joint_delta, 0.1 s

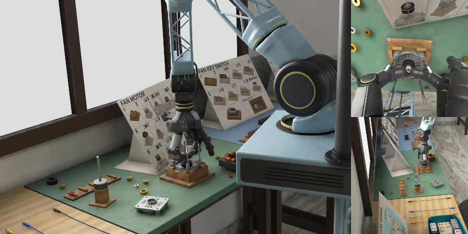R joints 13 42 -21 122 39 22 41, 527 -270 872, 0 0 -100, -28 -96 0, 8, tips 0 -18 158, 30 100 174, 0 13 160, -30 100 174. Torso joints 580. Base. Camera -184 1257 1524, 42 -86 -29, -90 -42 -6

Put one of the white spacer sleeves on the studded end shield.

R502502502500502497499492t500504498i500500500m500496498r500500500 B500500500
